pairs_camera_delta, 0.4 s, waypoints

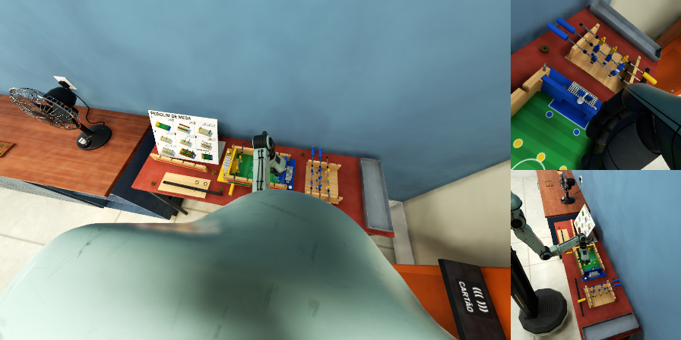R 88 -6 954, -27 38 89, 94 31 15, 23, tips 19 35 149, 30 77 150, 8 77 150, -13 49 79. Base. Head 20 62. Camera 985, 0 -47 -88

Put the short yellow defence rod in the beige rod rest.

position x=-146 y=-31 z=+19 rotation rx=-0.1 ry=-4.1 rz=+0.4 grip=-1 thumb thumb_x=+0 thumb_y=+0 thumb_z=+0 index index_x=+0 index_y=+0 index_z=+0 ring ring_x=+0 ring_y=+0 ring_z=-1 | base forward=+0 left=+0 turn_left=+0.0
